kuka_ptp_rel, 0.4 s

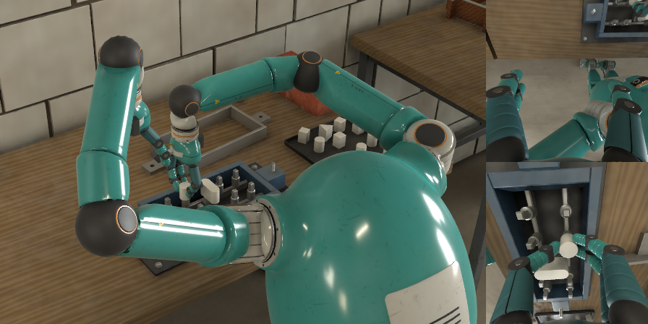R joints 127 18 -79 79 -79 87 -96, 436 145 935, 3 0 -100, 100 6 3, 17, tips 0 -17 145, 12 16 147, -12 17 146. L joints 79 131 -11 115 -37 115 -53, 244 366 1184, 0 0 -100, 0 -100 0, 126, tips 0 75 145, 12 -74 147, -12 -74 147. Torso joints 404. Base. Camera -869 859 2059, 68 -45 -58, -54 -84 2

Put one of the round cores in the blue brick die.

R: PTP_REL {A1 -0.17, A2 -0.08, A3 -0.13, A4 -0.04, A5 -0.14, A6 -0.16, A7 -0.02}
R: GRIP(3.9)
R: SET_thumb({thumb_x 0.0, thumb_y -20.4, thumb_z 8.7})
R: SET_index({index_x 0.0, index_y 16.7, index_z 6.6})
R: SET_middle({middle_x 0.0, middle_y 17.8, middle_z 6.8})
